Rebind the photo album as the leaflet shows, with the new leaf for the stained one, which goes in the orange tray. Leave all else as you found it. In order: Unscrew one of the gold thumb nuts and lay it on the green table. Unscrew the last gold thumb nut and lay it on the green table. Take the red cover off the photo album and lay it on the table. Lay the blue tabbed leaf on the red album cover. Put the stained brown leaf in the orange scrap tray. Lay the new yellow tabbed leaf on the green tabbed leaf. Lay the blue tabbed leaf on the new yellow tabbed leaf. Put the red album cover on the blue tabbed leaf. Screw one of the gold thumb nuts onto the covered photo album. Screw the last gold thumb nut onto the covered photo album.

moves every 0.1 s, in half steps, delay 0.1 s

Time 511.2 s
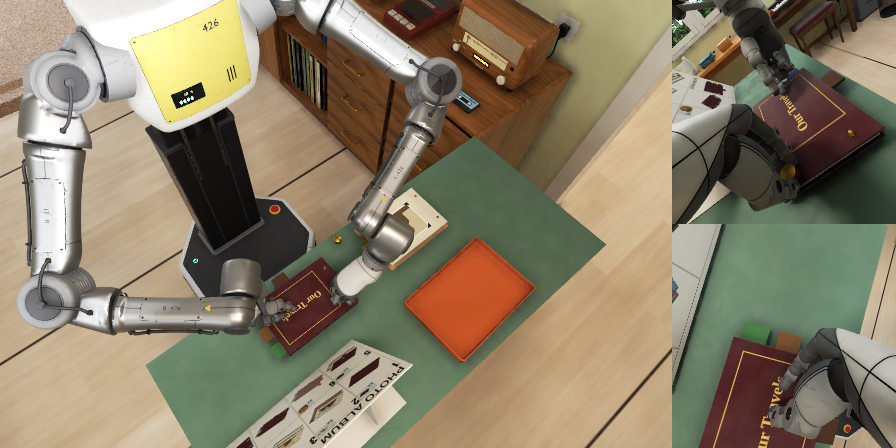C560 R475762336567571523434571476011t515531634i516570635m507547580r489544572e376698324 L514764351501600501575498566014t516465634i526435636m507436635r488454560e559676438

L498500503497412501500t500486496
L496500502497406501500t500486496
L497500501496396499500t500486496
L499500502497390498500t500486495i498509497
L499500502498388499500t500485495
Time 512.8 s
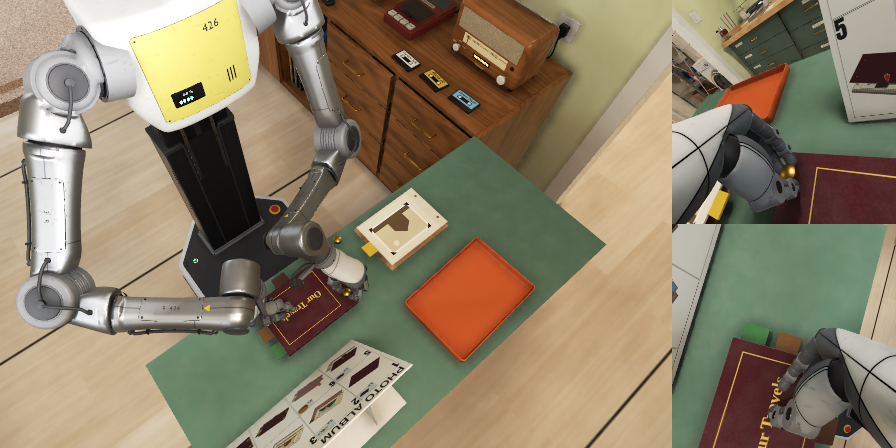C560 R475762336567571523433571477011t515531634i516569636m507547580r489544572e376698324 L513764351500600500403500523014t516466634i526436636m507436635r488454560e507727442

hold
Lt500501500
Li500499500m500499500
Ri496526501 Lt500502500i500498500m500498500
Lt499505500i500493500m500493500r500501502
Lt499508500i500491500m500489500r500501505
Li500492500r501503507
Lr501502507
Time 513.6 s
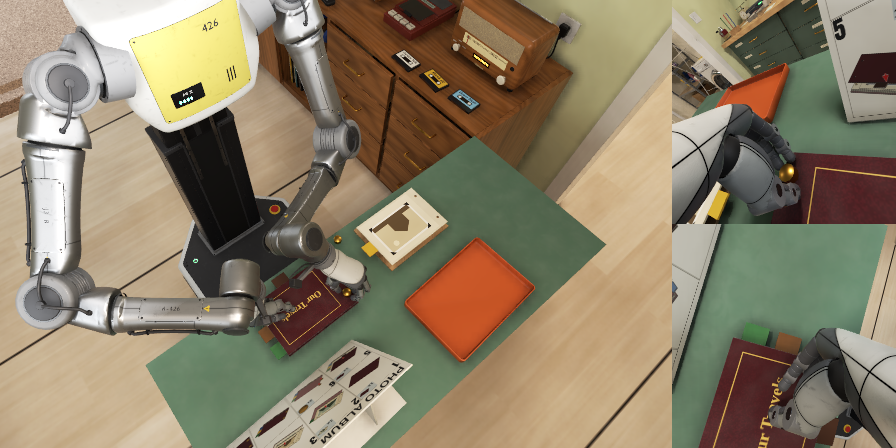C560 R475762336567570523434571477010t515531634i516569636m507547580r489544572e376698324 L513764351500600500403500523029t515472634i526428636m507428636r488455562e507727442

Ri497526500 Lm500499500r500501506
L502498501500502500500r500500504
L502498501500532500500
L502500501500576500500t500499500
L502500504499602502500e607470566
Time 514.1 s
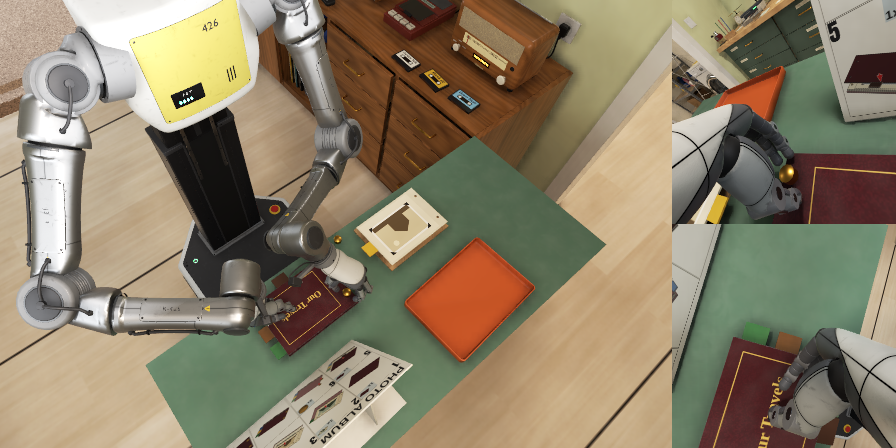C560 R475762336567570523434571477011t515531634i516570635m507547580r489544572e376698324 L513764351500600501405500533037t514476634i526423636m507423636r489457571e510726444

L502500504499610502500
Ri496525502 L501498503499612502500e619436550
L499498502501610503500
L501498503499610504500
L501498503499610504500e607378479
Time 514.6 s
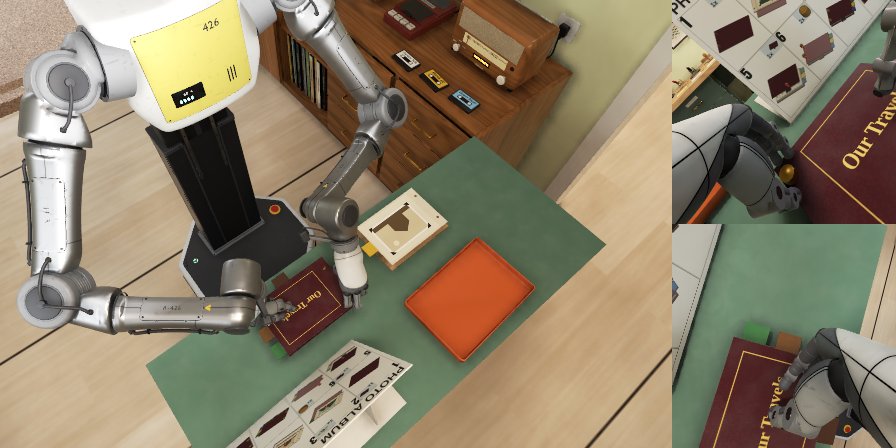C560 R475762336567571523433571476011t515531634i516570635m507547580r489544572e376698324 L513765351502600501477500597036t514475634i526423636m507423636r489457571e539713457

L501498503499602504500
L503498502501588506500
Ri497524502 L504498501502582504500
L506498499501576503500e519390409
L507498500502572501500e494444428
